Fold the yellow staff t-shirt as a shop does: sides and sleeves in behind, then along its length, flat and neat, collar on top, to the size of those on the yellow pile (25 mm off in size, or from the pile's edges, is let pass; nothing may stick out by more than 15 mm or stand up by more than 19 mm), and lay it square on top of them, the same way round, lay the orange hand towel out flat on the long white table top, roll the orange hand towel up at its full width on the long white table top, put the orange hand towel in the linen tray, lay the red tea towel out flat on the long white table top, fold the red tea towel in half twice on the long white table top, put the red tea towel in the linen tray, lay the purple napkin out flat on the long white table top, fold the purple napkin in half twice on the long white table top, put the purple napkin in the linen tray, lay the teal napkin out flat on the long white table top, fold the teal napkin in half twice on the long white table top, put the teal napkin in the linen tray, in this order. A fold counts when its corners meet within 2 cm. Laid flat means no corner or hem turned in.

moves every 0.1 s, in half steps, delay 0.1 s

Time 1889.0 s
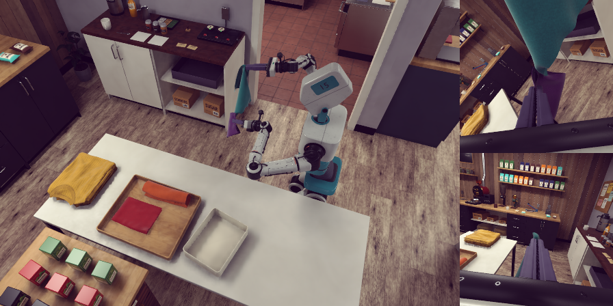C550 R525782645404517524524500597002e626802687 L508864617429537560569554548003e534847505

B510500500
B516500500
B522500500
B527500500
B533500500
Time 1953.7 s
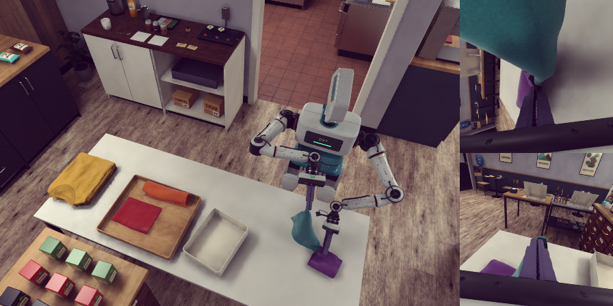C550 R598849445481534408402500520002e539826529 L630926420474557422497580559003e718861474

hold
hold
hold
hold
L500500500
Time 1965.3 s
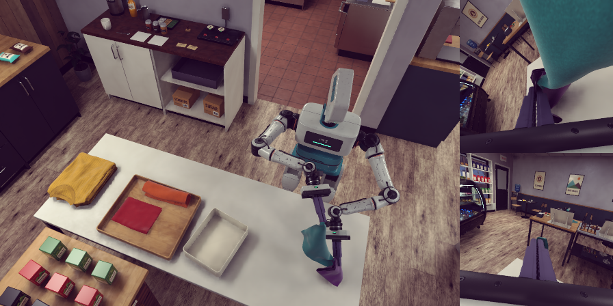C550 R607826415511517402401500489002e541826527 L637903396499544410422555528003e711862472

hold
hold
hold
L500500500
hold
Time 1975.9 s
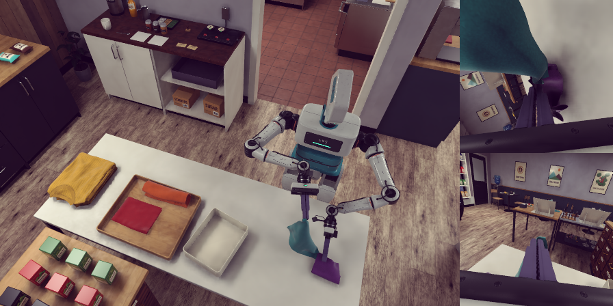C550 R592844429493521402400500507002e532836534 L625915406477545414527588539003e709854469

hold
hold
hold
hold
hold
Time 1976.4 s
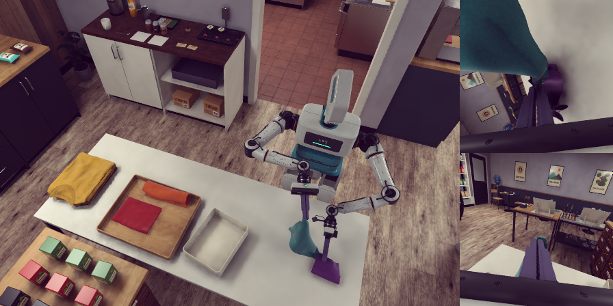C550 R592844429493521402400500507002e532836534 L625915406477545414527588539003e709854469

hold
hold
hold
R504484498 L502488498504498512500
R508470494498500500500 L504476494510494524500
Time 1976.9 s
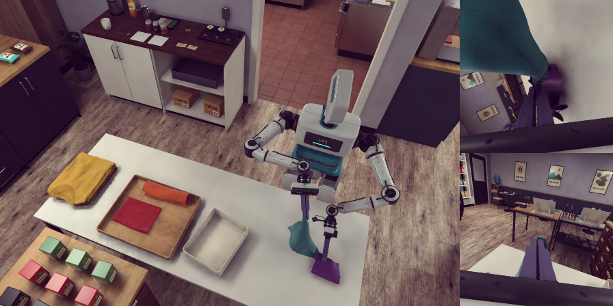C550 R592843429493521402400500507002e533835533 L625914406476546414524588541003e710854469

R510464492 L508470494512492530500
R510464492496500500500 L504472494510494530500
R508464494 L504474494510494528500
R508464494498500500500e508474496 L504472494510492528500
R510462494498500500500 L504470496510492530500e524490506
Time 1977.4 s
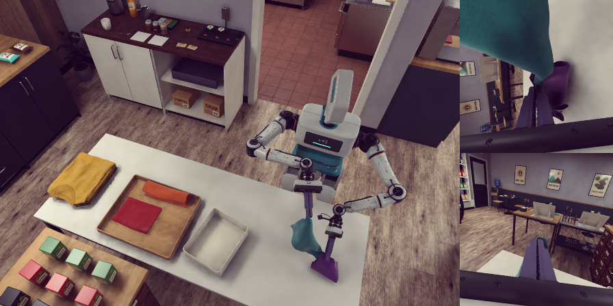C550 R595833427493518402400500507002e535830531 L627907404469548418496586551003e718853471

R510464494498500500500 L504470494510492530500
R510464492498500500500 L508470494510492528500
R512462490 L510472496512494528500
R514460490 L512468494510494528500
R514460492 L510468494510492528500
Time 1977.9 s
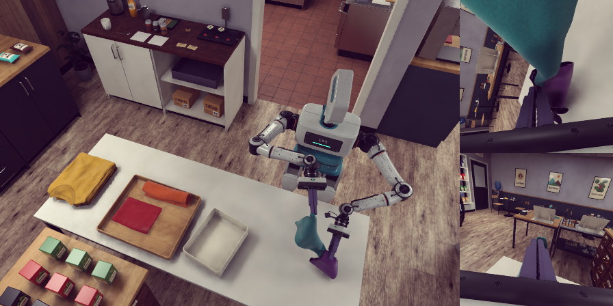C550 R598823424493517402400500507002e539825529 L629898403462547420470575559003e726851473

R514460492 L508468494510492530500
R514460492 L510468494510494530500
R514460492 L512468494510494528500
R512464492 L510470496510494526500
R508480494 L504480498506496516500
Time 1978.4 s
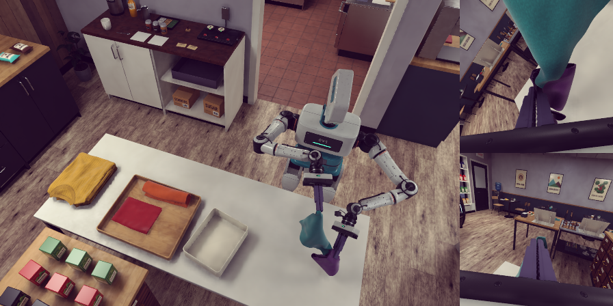C550 R602812422493517402400500507002e544819527 L631889402455544422448557563003e732851476

hold
hold
R498500500 L500500500500500500500
hold
hold
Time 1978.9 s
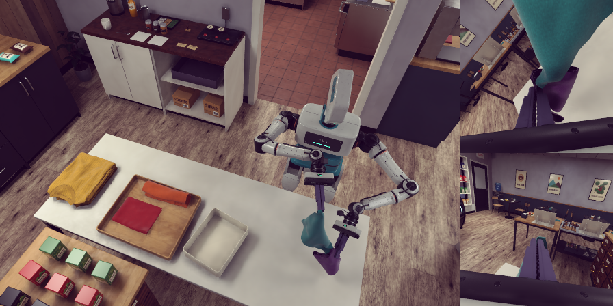C550 R602811421493517402400500507002e545819527 L631889402454544423446555563003e733851476

R500500500
hold
hold
hold
hold
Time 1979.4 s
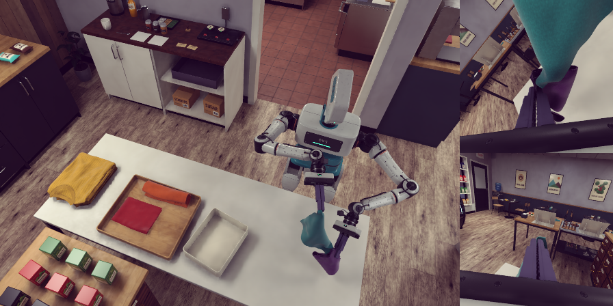C550 R602811421493517402400500507002e545819527 L631889401454544423446556563003e733851476

hold
hold
hold
hold
hold
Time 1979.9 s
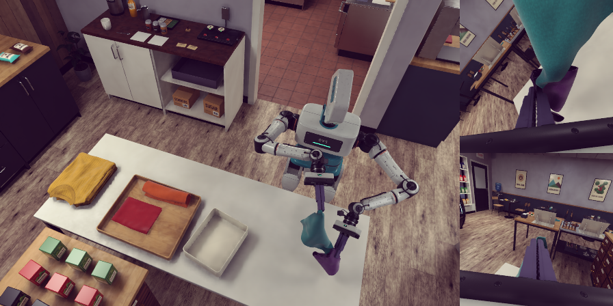C550 R602811421493517402400500507002e545819527 L631889401454544423446556563003e733851476

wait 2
R500502490500498500500e498496502 L506502498500490500500
R500504480500494500500 L512504498500480500500
R500504476500492500500 L512504498500478500500
R500506476500492500500 L512504498500478500500
R502504478500494500500 L512502498500476500500
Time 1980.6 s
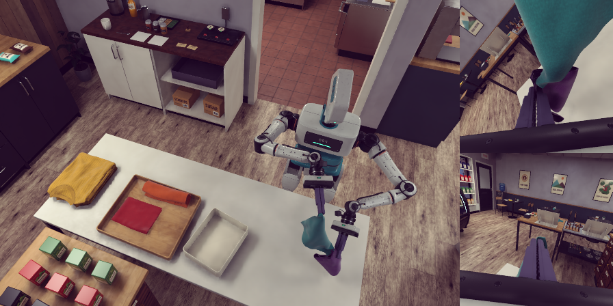C550 R602812417498517402400500502002e545820526 L634889401467544416437555554003e729853475

R502504478500494500500 L512502498500476500500e472504488
R502504476500492500500 L514504498500476500500e472504488
R500504478500492500500 L514502498500478500500e474506490
R500502486
L502498500500496500500
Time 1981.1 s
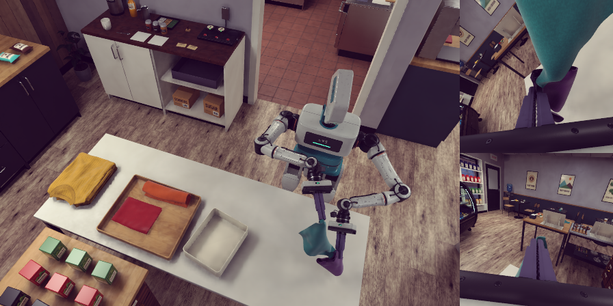C550 R602813411504518402400500496002e545821526 L636890400483544412428555541003e722854472

hold
hold
hold
hold
hold
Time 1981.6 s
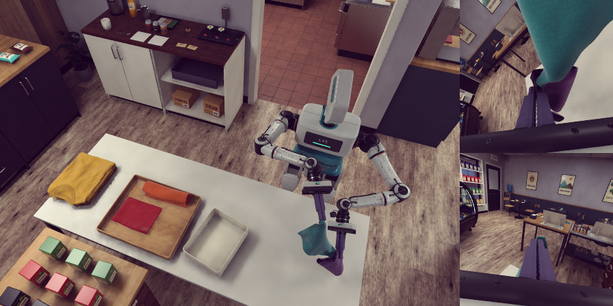C550 R602813411504518402400500496002e545821526 L636890400483544412427555541003e722854472

hold
hold
hold
hold
hold
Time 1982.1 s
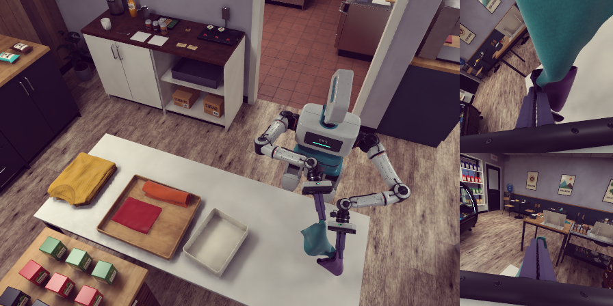C550 R602813411504518402400500496002e545821526 L636890401483544412427555541003e722854472

hold
hold
R508500482 L508500482
R515502460 L515502458
R531506423 L527506424
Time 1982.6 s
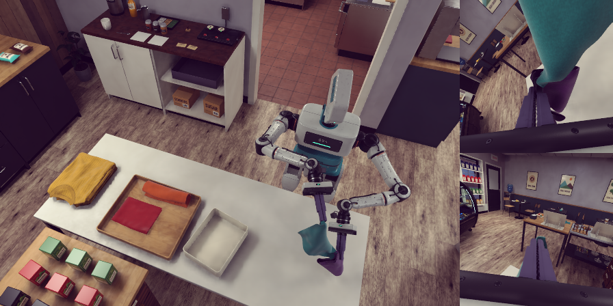C550 R604813407504518402400500496002e549821524 L638890396484544412428555541003e722854473

R535512411 L533512411
R512536478e516514490 L512534472500502496500
R481558558498502500500e434530523 L481558552500506492500
R460566599500504500500e409540538 L462566593498506490500
R462580613504504500500e411544545 L462578599500510484500
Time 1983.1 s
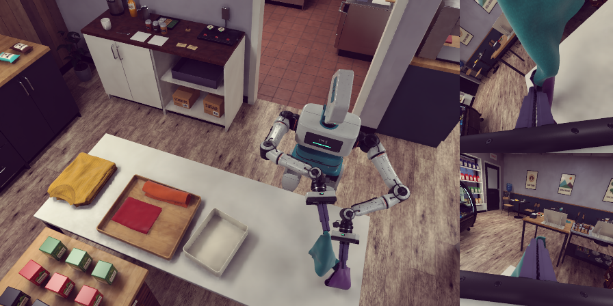C550 R604824408502517402400500498002e547827523 L638901396483544412432559543003e721858473

R468602633508508500500e419550549 L462600605501522468500e478532502
R470604637508514500500e437546545 L464596601501530456500e472524498
R476580614508516500500e464532527 L471572576501532452500e474510496
R487554584510514500500e486518510 L483552546501530454500e478498494
R495538560508512500500e500508500 L490536526501526462500e484490492
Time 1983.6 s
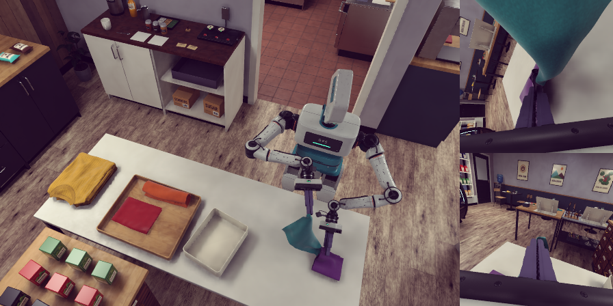C550 R598847439493524403400500507002e533837533 L630923419480552417471578556003e715863473

R499526540506510500500 L496522516501520470500
R502514522504508498500 L496510506502514478500
R502506510504506500500 L498506502502510486500
hold
L502500500500500498500
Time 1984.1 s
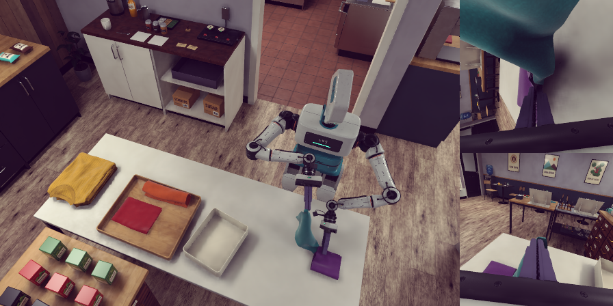C550 R598850445487528405401499514002e535838531 L630926421479556420493581559003e714861472

R500500500
hold
hold
hold
hold
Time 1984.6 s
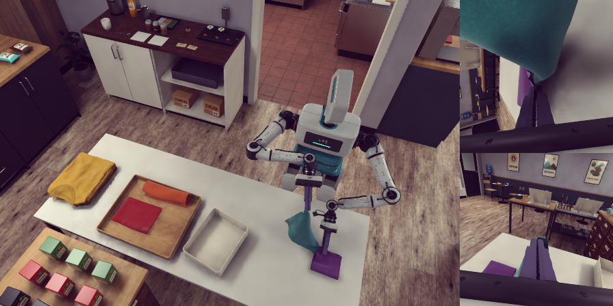C550 R598850445487528405401499514002e535838531 L630926421480556420493581558003e713861472

hold
hold
hold
hold
hold
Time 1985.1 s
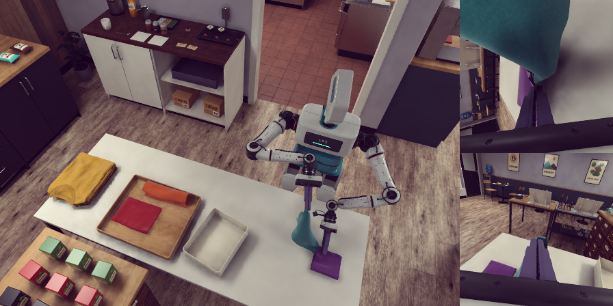C550 R598850445487528405401499514002e535838531 L630926421480556420493581558003e713861472

hold
hold
hold
hold
hold
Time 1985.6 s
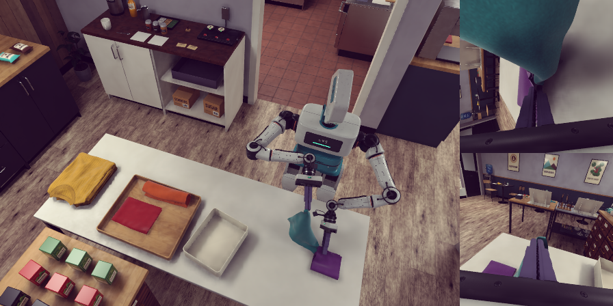C550 R598850445487528405401499514002e535838531 L630926421480556420493581558003e713861472

hold
hold
hold
hold
hold
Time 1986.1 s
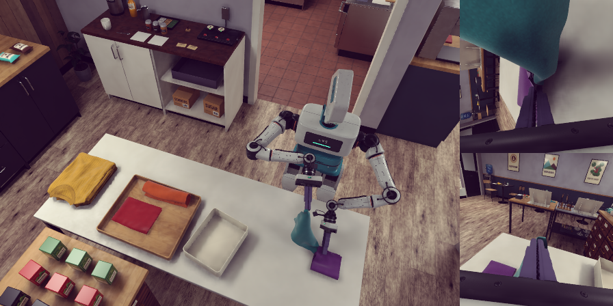C550 R598850445487528405401499514002e535838531 L630926421480556420493581558003e713861472

hold
hold
hold
hold
hold
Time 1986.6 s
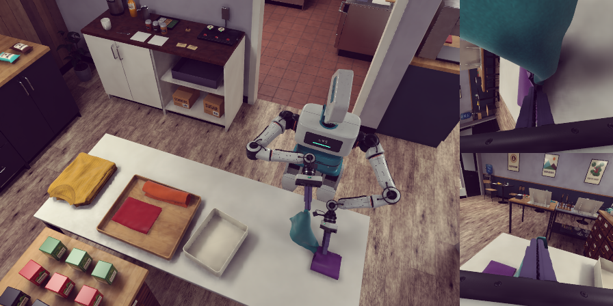C550 R598850445487528405401499514002e535838531 L630926421480556420493581558003e713861472

hold
hold
hold
hold
hold
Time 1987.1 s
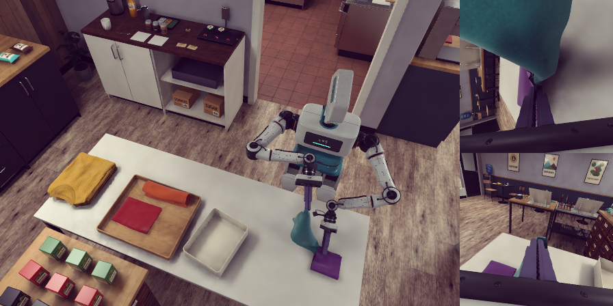C550 R598850445487528405401499514002e535838531 L630926421480556420493581558003e713861472

hold
hold
hold
hold
hold
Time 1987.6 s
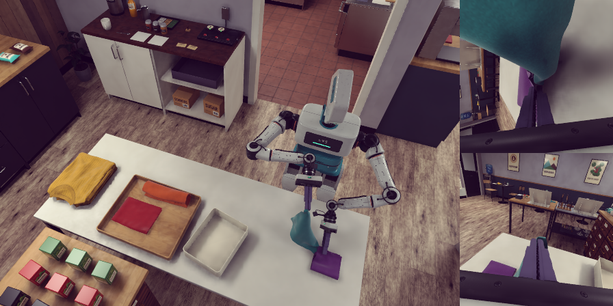C550 R598850445487528405401499514002e535838531 L630926421480556420493581558003e713861472

hold
hold
hold
hold
hold
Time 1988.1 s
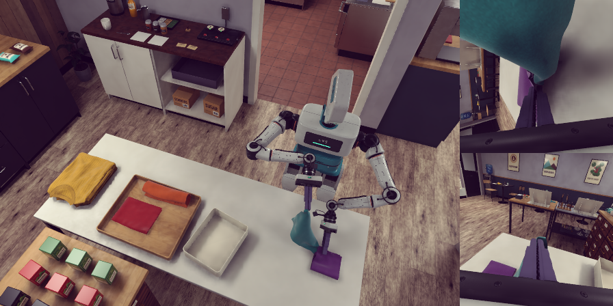C550 R598850445487528405401499514002e535838531 L630926421480556420493581558003e713861472

hold
hold
hold
hold
hold
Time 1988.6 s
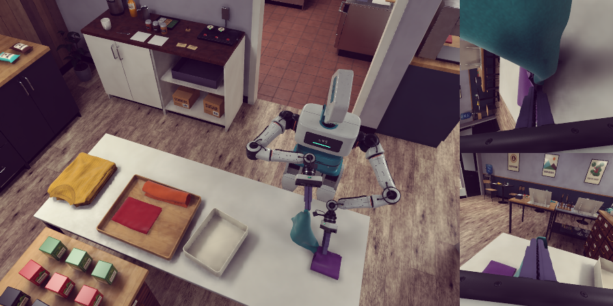C550 R598850445487528405401499514002e535838531 L630926421480556420493581558003e713861472

hold
hold
hold
hold
L500500500500500500504
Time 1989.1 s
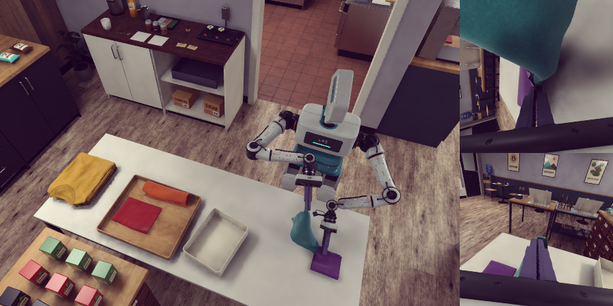C550 R598850445487528405401499514002e535838531 L630926421480556420493581558003e713861472

hold
L500500500500500500509
hold
L500498500
hold
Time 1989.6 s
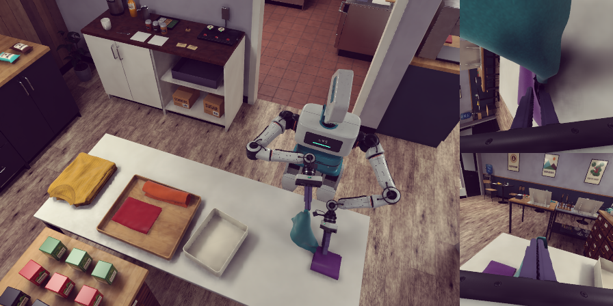C550 R598850445487528405401499514002e535838531 L630926421480556420493581558012e713861472

R500502502 L500496502
R500504504 L502492510
R498506504 L504486518500500500505
R498506504 L506484522
R498506506 L506484524500500500512
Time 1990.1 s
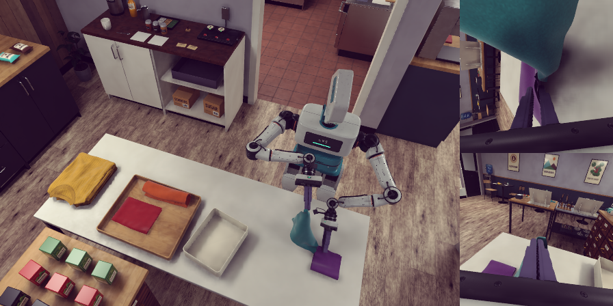C550 R598851446487527405401499514002e535838532 L631923424480556420493581559012e715860472

R498510508502504498500 L510480524
R498514508502506498500 L510478524500500500519
R498514508502506500500 L510478524
R498514510504506500500 L510478526500500500507
R498514510504506500500 L510478526
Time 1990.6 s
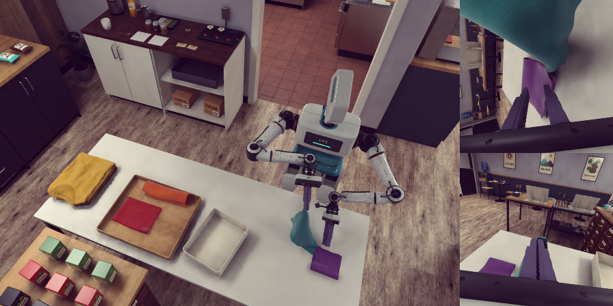C550 R597855448483530406402500518002e536840531 L634917431480556420493581559038e719859472

R498510508502506500500 L510482522e506488498
R498506504
hold
L500500500
hold
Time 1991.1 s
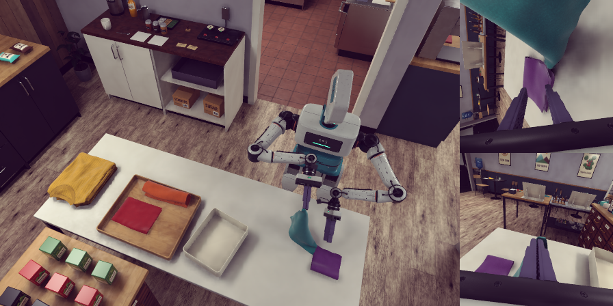C550 R597857449480531407402500520002e537841530 L635915434480556420493581559038e719857472

hold
hold
hold
hold
hold
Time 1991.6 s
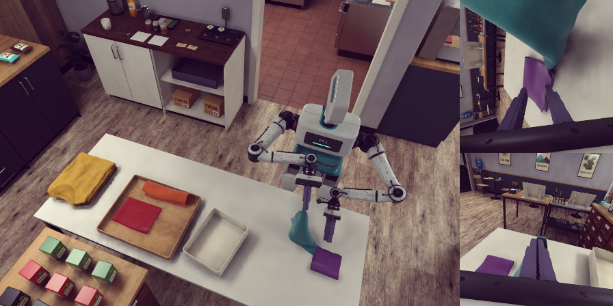C550 R597857449480531407402500520002e537841530 L635915434480556420493581559038e719857472

hold
hold
hold
hold
hold
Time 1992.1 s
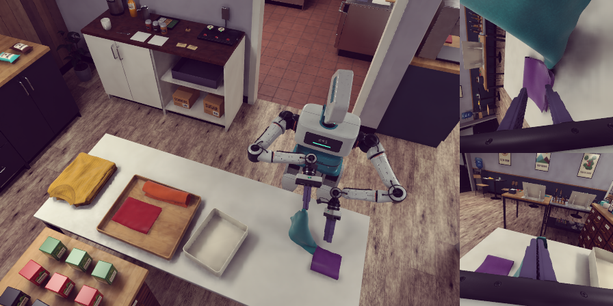C550 R597857449480531407402500520002e537841530 L635915434480556420493581559038e719857472

hold
hold
hold
hold
hold
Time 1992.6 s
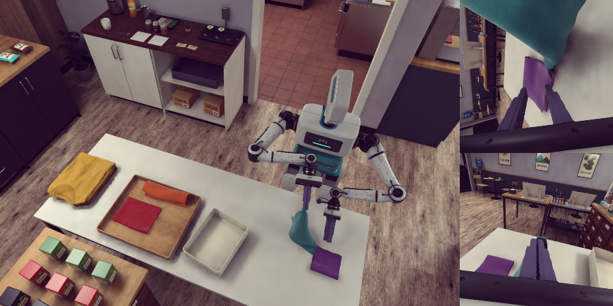C550 R597857449480531407402500520002e537841530 L635915434480556420493581559038e719857472

hold
hold
hold
hold
hold
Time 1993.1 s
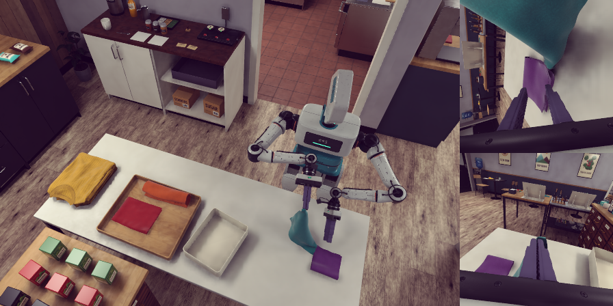C550 R597857449480531407402500520002e537841530 L635915434480556420493581559038e719857472

hold
hold
hold
hold
hold
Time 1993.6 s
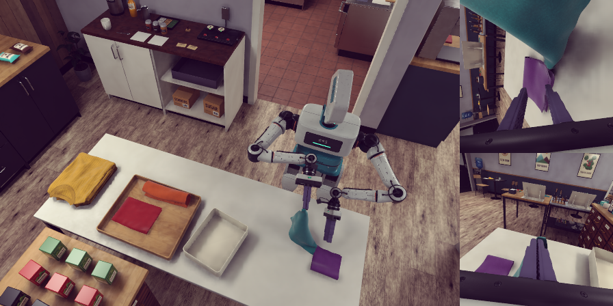C550 R597857449480531407402500520002e537841530 L635915434480556420493581559038e719857472

hold
hold
hold
hold
hold
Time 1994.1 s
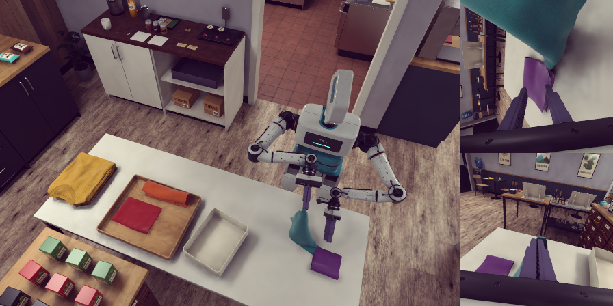C550 R597857449480531407402500520002e537841530 L635915434480556420493581559038e719857472

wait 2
L502492508508504512500
L504484520514506524500
L506478524514508528500
L506480524516508530500
L506480524516508530500
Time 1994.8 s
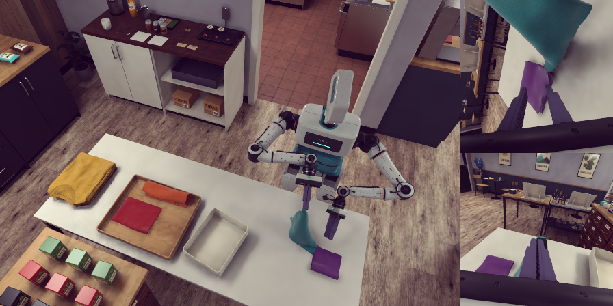C550 R597856449481531407402500520002e537841530 L636911439464560428481571568038e733854477

L506478524514508530500
L506478524516508530500
L506476524516510528500
L508476524514510528500
L506478524514508530500
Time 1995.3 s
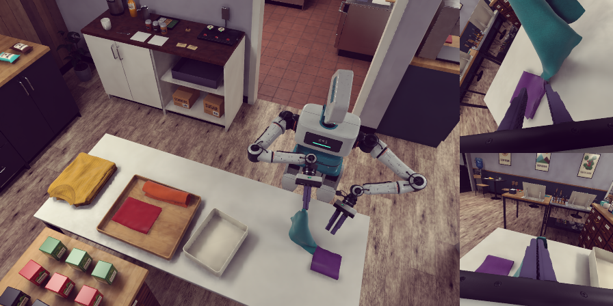C550 R597857449481531407402500520002e537841530 L638904445443557441470553579038e750849488

L502484524516508530500
L496488524516508530500
L494492524516508530500
L494492526514508528500
L496490526514508528500
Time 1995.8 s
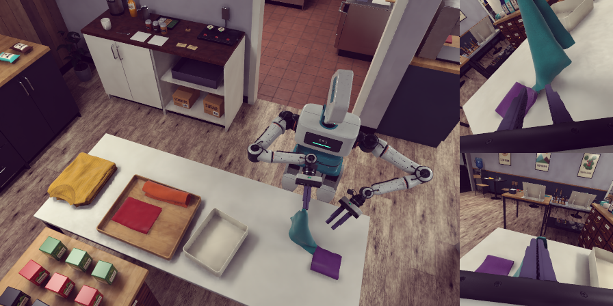C550 R597857449481531407402500520002e537841530 L638901452425546453464531588038e758847497

L496492524514508530500
L496494520512508526500
L496494520512508522500
L496492518510506518500
L494494516508506516500
